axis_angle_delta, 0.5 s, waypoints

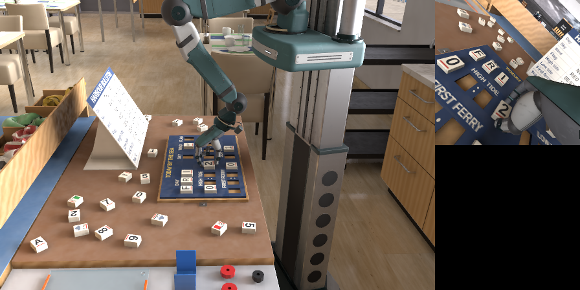R 304 -14 838, -8 4 -100, 98 -16 -8, 22, tips 14 20 124, 15 70 125, 6 44 66. Base. Camera 635 1239 1540, -25 -86 -44, -96 27 2

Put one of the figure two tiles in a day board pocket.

position: -0.3 -0.1 -0.5; rotation: -0.19 -0.98 0.09 5.4; gripper: 0.6; thumb: 0.1 0.7 -0.1; index: 0.0 -0.4 -0.1; middle: 0.0 0.0 0.0
base: 0.0 0.0 0.0
